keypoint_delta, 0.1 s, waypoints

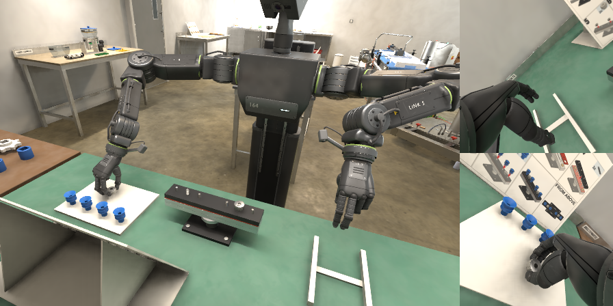R -353 514 625, 0 100 0, -50 0 -87, 20, tips 13 23 104, 20 55 105, 5 56 105, -8 34 50, -18 34 45. L 255 368 403, 0 100 0, 32 0 95, 66, tips 12 0 105, 20 -78 106, 5 -79 105, -8 -34 55, -18 -33 50. Base. Camera 537, 2 50 87, 100 -5 0

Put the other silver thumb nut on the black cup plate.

R500500502495500485509499510t501518494i499492498m500491497r500500498l500500498 L500500500499500496502500504t500500500i500500500m500499500r500500500l500499499 B500500500
